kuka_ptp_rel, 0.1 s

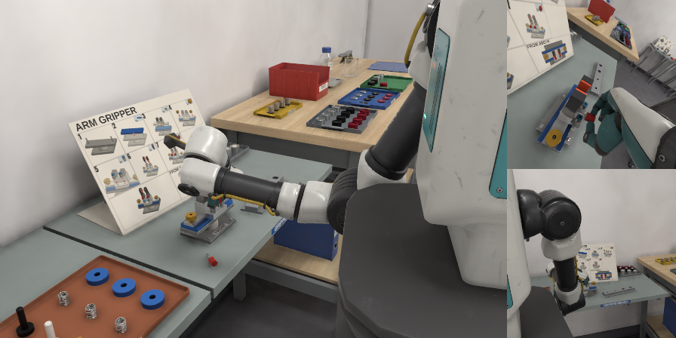R joints 17 9 82 -29 -98 101, 448 -410 89, 16 -4 -99, -26 -96 0, 3, tips 17 33 106, 18 58 108, 7 44 69, -10 40 62, -21 40 56. Torso joints 457. Base. Camera 139 462 591, 23 -88 -41, -97 -24 -1

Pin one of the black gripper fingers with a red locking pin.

PTP_REL {A1 0.58, A2 -0.15, A3 -1.22, A4 -0.45, A5 0.79, A6 0.99}
GRIP(0.8)
